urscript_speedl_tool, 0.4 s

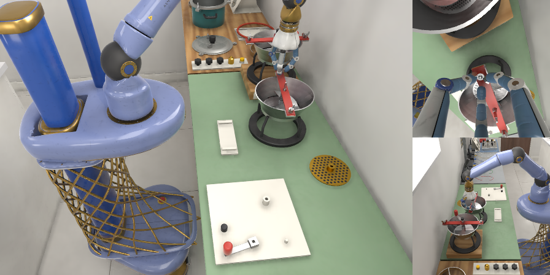R 268 562 927, 1 100 0, 62 0 -78, 21, tips 0 -18 146, 17 9 147, -15 9 146. Base. Camera 755, 0 70 71, 100 1 0

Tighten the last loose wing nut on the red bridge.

speedl(in_tool([-0.005, -0.013, 0.000, 0.01, 0.00, 1.30]), a=5)
rq_move(223)
set_thumb([0.000, 0.000, 0.000])
set_index([0.000, 0.000, 0.000])
set_middle([0.000, 0.000, 0.000])
set_base([0.000, 0.000, 0.000])
